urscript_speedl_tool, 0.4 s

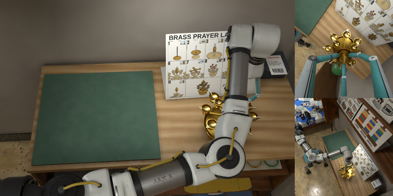R 350 925 631, 0 100 0, 97 0 26, 38, tips 0 -25 200, 23 13 199, -22 13 199. Base. Camera 1183, 2 83 55, 100 -3 0

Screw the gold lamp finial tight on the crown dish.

speedl(in_tool([0.000, 0.000, -0.001, -0.01, 0.00, -1.99]), a=5)
rq_move(199)
set_thumb([0.000, 0.000, 0.000])
set_index([0.000, 0.000, 0.000])
set_middle([0.000, 0.000, 0.000])
set_base([0.000, 0.000, 0.000])
